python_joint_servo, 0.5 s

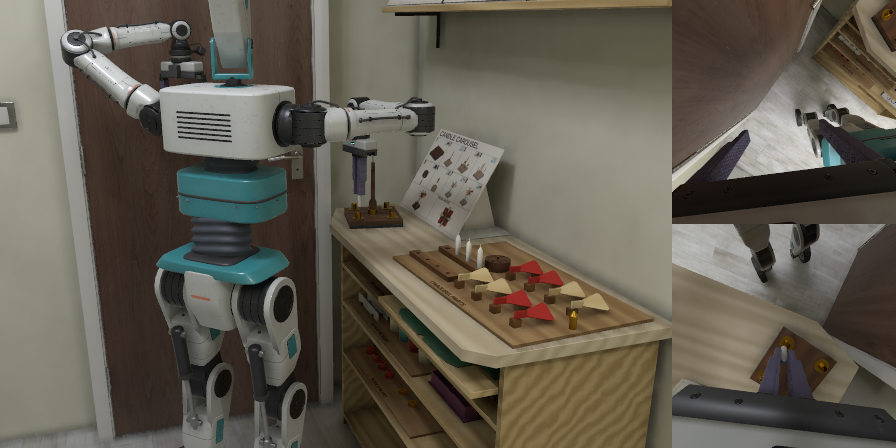R joints 89 42 -90 102 -90 90 -87, 456 -182 968, -1 0 -100, 54 84 -1, 11. L joints 17 124 17 124 137 -96 37, 263 327 1197, 0 0 -100, 0 -100 0, 128. Torso joints 408. Base. Camera -1441 -1078 1492, 85 44 -29, 46 -89 -1
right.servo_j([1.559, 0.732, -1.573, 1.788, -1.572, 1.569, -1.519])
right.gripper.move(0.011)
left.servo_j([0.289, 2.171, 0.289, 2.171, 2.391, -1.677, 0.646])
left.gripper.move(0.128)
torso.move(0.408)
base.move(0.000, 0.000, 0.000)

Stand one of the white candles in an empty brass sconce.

right.servo_j([1.542, 0.711, -1.581, 1.774, -1.593, 1.549, -1.510])
right.gripper.move(0.000)
left.servo_j([0.289, 2.171, 0.288, 2.170, 2.392, -1.677, 0.646])
